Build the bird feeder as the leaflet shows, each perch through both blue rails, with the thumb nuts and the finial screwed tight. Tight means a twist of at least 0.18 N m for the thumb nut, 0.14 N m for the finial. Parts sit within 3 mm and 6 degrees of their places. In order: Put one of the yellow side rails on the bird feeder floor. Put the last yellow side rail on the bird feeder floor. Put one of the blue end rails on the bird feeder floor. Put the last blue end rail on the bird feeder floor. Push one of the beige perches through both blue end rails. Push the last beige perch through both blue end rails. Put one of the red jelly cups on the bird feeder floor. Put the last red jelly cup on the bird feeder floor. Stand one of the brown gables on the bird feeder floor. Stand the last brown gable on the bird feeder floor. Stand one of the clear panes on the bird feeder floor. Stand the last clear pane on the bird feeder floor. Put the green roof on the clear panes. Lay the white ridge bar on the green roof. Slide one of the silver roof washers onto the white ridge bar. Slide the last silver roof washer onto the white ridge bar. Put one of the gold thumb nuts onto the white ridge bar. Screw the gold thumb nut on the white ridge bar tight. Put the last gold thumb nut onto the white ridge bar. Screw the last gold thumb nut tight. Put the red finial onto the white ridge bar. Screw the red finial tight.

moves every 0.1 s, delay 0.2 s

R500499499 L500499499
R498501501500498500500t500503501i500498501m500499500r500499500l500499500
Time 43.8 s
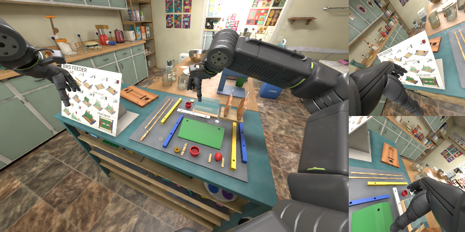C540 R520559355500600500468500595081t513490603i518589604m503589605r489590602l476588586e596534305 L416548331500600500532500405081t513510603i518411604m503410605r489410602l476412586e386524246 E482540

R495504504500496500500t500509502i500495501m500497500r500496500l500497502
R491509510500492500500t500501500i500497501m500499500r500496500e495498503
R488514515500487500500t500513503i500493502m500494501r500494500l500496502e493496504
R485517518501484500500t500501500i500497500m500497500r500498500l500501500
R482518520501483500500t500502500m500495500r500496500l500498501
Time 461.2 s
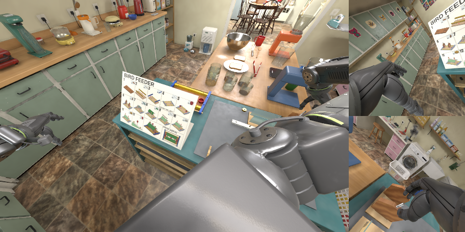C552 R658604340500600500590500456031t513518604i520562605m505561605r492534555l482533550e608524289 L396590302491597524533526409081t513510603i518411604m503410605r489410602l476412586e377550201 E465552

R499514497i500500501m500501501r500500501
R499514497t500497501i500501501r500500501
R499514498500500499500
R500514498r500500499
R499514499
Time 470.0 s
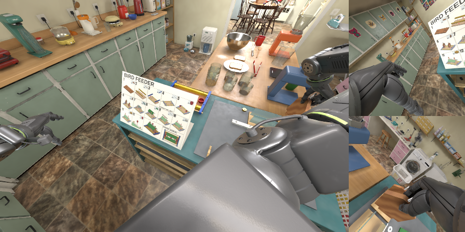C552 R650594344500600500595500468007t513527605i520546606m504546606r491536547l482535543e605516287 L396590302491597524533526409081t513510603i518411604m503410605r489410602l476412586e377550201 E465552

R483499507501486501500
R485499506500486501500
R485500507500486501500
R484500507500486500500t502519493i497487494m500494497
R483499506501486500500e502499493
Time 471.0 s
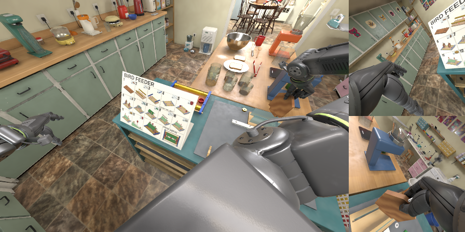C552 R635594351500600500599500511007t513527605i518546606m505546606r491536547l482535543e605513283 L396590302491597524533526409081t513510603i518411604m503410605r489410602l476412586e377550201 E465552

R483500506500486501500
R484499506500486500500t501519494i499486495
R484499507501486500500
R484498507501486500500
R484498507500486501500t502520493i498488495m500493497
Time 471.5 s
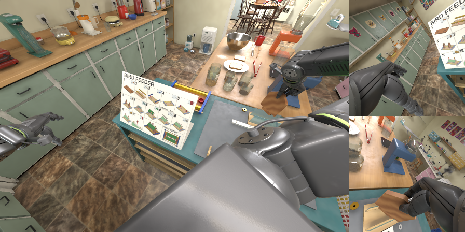C552 R627595354500600499595500532007t512527605i518546606m505547606r491536547l482535543e605512281 L396590302491597524533526409081t513510603i518411604m503410605r489410602l476412586e377550201 E465552

R484498507500486500500
R483499507500486500500
R483499507501486500500t505520493i497491496m499492496
R483499506501486501500
R483499506500486501500
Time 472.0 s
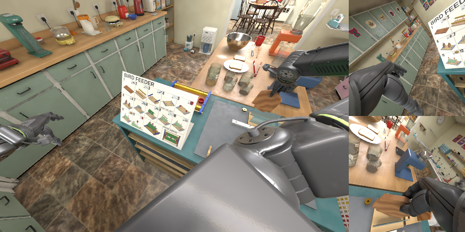C552 R620595358500600499586500552007t510526605i521544606m505547606r491536547l482535543e605512281 L396590302491597524533526409081t513510603i518411604m503410605r489410602l476412586e377550201 E465552

R484500506500486500500
R484501506500486500500
R484501505500486500500
R484500505500486500500i497489495
R484499506500486500500
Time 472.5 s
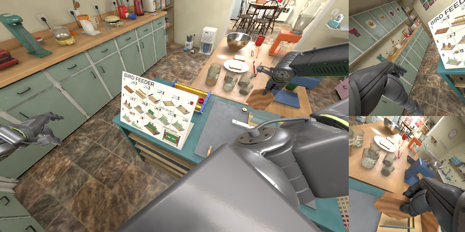C552 R613595362500600500573500569007t511527605i521545606m504547606r491536547l482535543e605512281 L396590302491597524533526409081t513510603i518411604m503410605r489410602l476412586e377550201 E465552

R484499506501486501500
R484499506501486501500
R484500506501486501500
R484500506500486500500
R484501506500486500500
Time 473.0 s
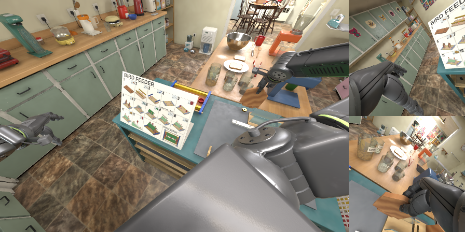C552 R606595365500600500556500583007t511527605i521545606m504547606r491536547l482535543e605513281 L396590302491597524533526409081t513510603i518411604m503410605r489410602l476412586e377550201 E465552

R485501506500486500500
R485501506500486500500t505520493
R485501505500486500500
R485501506501486500500
R485502506501486500500
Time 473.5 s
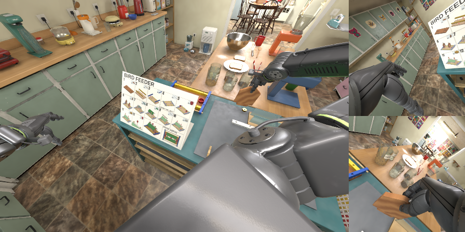C552 R599596368500600500537500593007t512527605i521545606m504547606r491536547l482535543e606514283 L396590302491597524533526409081t513510603i518411604m503410605r489410602l476412586e377550201 E465552

R485501507500486501500
R484501507500486501500
R484501507500486500500
R485501507501486500500i496488495
R486501507501486500500
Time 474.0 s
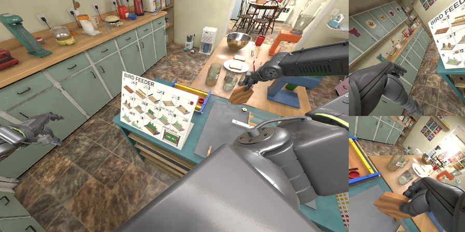C552 R592597372500600500516500599007t512527605i521545606m504547606r491536547l482535543e605516286 L396590302491597524533526409081t513510603i518411604m503410605r489410602l476412586e377550201 E465552

R486501506500486501500
R485501506500486500500
R486501506500486500500i498486494m501494497
R486501507501486500500
R485501507501486501500
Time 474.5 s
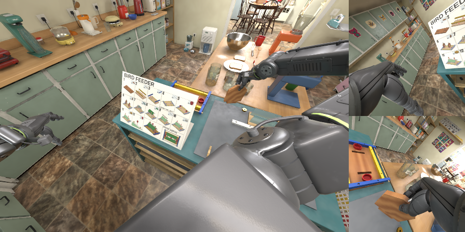C552 R585598375500600500494500600007t513527605i519546606m504546605r491536547l482535543e606518289 L396590302491597524533526409081t513510603i518411604m503410605r489410602l476412586e377550200 E465552

R484501507500486501500
R484501506500486500500i496488494m499492496
R485501506500486500500
R485501505501486500500
R486502505500486500500
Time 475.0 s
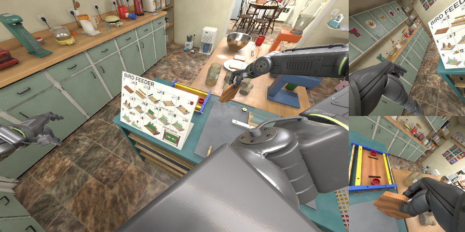C552 R579599379500600500473500596007t513526605i521545606m506547606r491536547l482535543e607525292 L396590302491597524533526409081t513510603i518411604m503410605r489410602l476412586e377550200 E465552

R485502505500486500500
R484501505500486500500
R484500506501486500500
R484500506501486501500
R485501506500486500500
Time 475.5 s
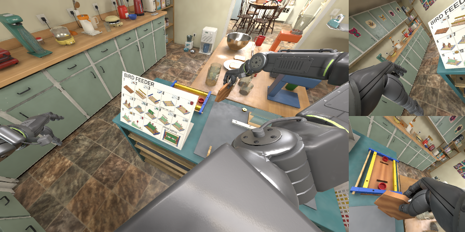C552 R572601382500600500452501588007t513527605i519545605m505547605r491536547l482535543e608532296 L396590302491597524533526409081t513510603i518411604m503410605r489410602l476412586e377550200 E465552

R485502506500486500500i497487495m500493497
R485502505500487500500
R489501503501491500500
hold
hold
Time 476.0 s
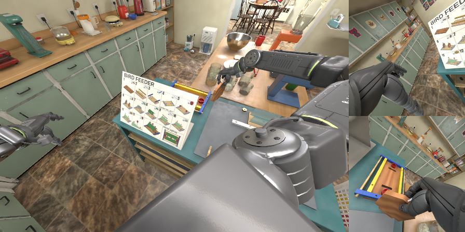C552 R565601385500600500435500576007t513527605i518546606m506546605r491536547l482535543e606539301 L396590302491597524533526409081t513510603i518411604m503410605r489410602l476412586e377550200 E465552

Rt502519493i500486494m499494497
hold
R499499499500499500500
R493500503500497500500t502520493i496490496
R486502507500494500500
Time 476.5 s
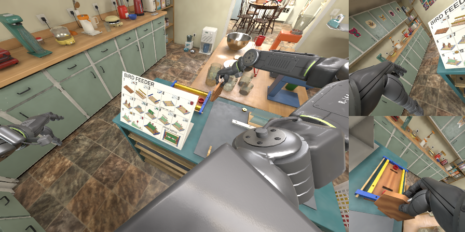C552 R564602386500600500432500573007t513526605i521545606m506546606r491536547l482535543e606540302 L396590302491597524533526409081t513510603i518411604m503410605r489410602l476412586e377550200 E465552

R481503509500492500500
R479503509500492500500
R478502510500492500500t503520493i497488495
R478502510500492500500
R478503510500491500500
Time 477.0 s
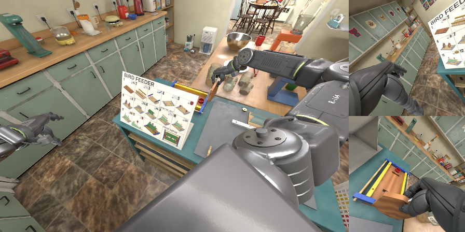C552 R558603389500600500426500567007t512526605i520545606m505547606r491536547l482535543e603545307 L396590302491597524533526409081t513510603i518411604m503410605r489410602l476412586e377550200 E465552

R478503510501491500500
R477504510501492500500
R477504510501492500500
R477504510500492500500
R478504509500492500500
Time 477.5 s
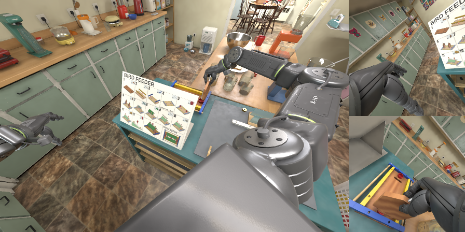C552 R548605394500600500418500557007t512526605i520545606m505547606r491536547l482535543e597553315 L396590302491597524533526409081t513510603i518411604m503410605r489410602l476412586e378550200 E465552

R480503507501493500500
R485503505501495500500
R491501502
hold
hold
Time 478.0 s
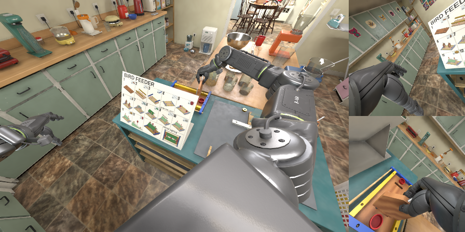C552 R539607398500600500412500547007t512526605i520545606m505547606r491536547l482535543e590559321 L396590302491597524533526409081t513510603i518411604m503410605r489410602l476412586e378550200 E465552

hold
hold
R500499498
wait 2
R500498498500499500500
hold
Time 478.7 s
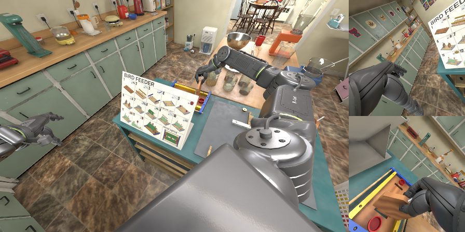C552 R538607398500600500411500546007t512526605i520545606m505547606r491536547l482535543e590559322 L396590302491597524533526409081t513510603i518411604m503410605r489410602l476412586e378550200 E465552

hold
R500499499
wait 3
R500500498500501500500
R500501498500502500500
R500503497501503500500
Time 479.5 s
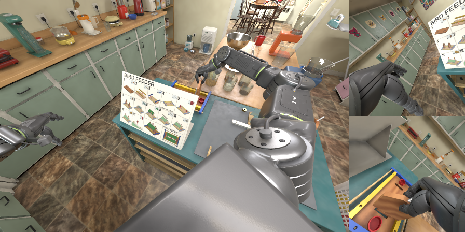C552 R538607398500600500411500546007t512526605i520545606m505547606r491536547l482535543e589560322 L396590302491597524533526409081t513510603i518411604m503410605r489410602l476412586e378550200 E465552

R499505497501504500500
R499506497501504500500
R498506498501504501500
R499506499501504501500
R499505499501504501500
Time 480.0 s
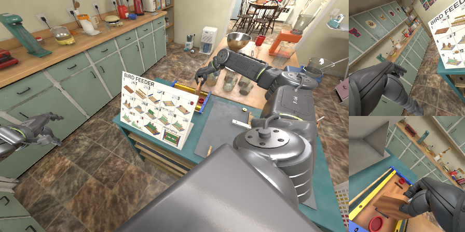C552 R538610398500600501413499550007t512526605i520545606m505547606r491536547l482535543e590559321 L396590302491597524533526409081t513510603i518411604m503410605r489410602l476412586e378550200 E465552

R499505499501503500500
R499504498
R500503498
R500503498
R500503499
